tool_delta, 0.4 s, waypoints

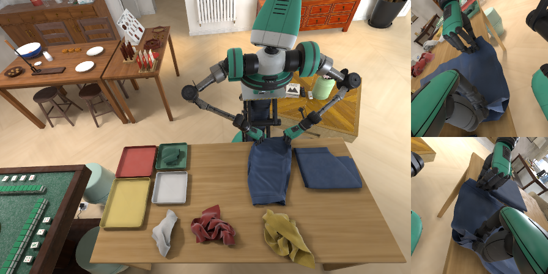R 232 1059 769, 9 100 -2, 96 -9 -27, 1, tips 14 39 124, 21 53 126, 4 57 124, -12 48 122, -28 50 109. L 420 1065 766, -7 100 -1, 97 7 22, 0, tips 16 -31 123, 21 -44 123, 6 -42 123, -13 -47 122, -28 -49 109. Base. Camera 1108, -7 79 61, 100 9 0

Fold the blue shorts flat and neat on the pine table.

R501499507500500500499t506532483i498477490m500492497r500499500l500500500 L501499510500500502500t504469486i497515492m499505497l500500500 B500500500
